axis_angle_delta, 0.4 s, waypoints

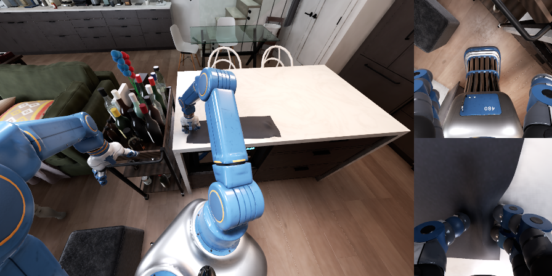R 476 -440 23, 1 0 -100, 70 71 1, 26, tips 0 -28 116, 15 21 118, -15 21 118. L 446 -25 195, 0 0 -100, 0 -100 0, 115, tips 0 72 116, 15 -71 117, -15 -71 117. Camera 27 -57 684, 39 -47 -79, -77 -64 0

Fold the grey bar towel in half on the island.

right position: 0.2 0.2 -0.3; rotation: 0.81 -0.57 0.14 0.6; gripper: 0.9; thumb: 0.0 1.0 -0.1; index: 0.0 -0.8 0.1; middle: 0.0 -1.0 0.1
left position: 0.1 0.0 0.0
